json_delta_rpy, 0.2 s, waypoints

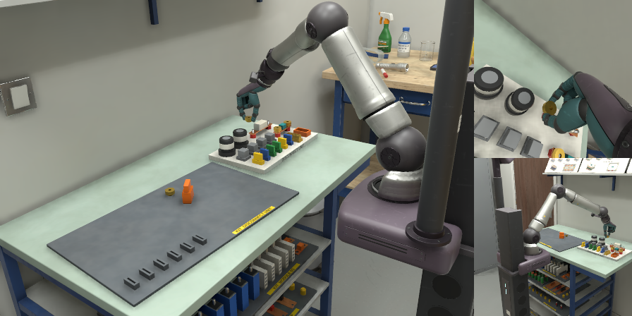R 647 -200 107, 0 0 -100, 100 1 0, 12, tips 16 27 124, 16 63 126, 7 44 63, -10 43 56, -22 42 51. Base. Camera -256 1037 654, 56 -72 -41, -80 -60 -4

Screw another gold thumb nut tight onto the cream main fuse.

{"arm": {"position": {"x": 8.3, "y": -31.2, "z": -19.1}, "rotation": {"roll": -0.2, "pitch": -0.3, "yaw": -0.1}, "grip": 0.00, "thumb": {"thumb_x": 1.4, "thumb_y": 12.8, "thumb_z": -3.1}, "index": {"index_x": 1.5, "index_y": -11.2, "index_z": -3.3}, "middle": {"middle_x": 0.0, "middle_y": 0.1, "middle_z": 0.0}, "ring": {"ring_x": -0.3, "ring_y": -0.6, "ring_z": 0.5}, "little": {"little_x": 0.6, "little_y": -0.4, "little_z": 0.1}}}
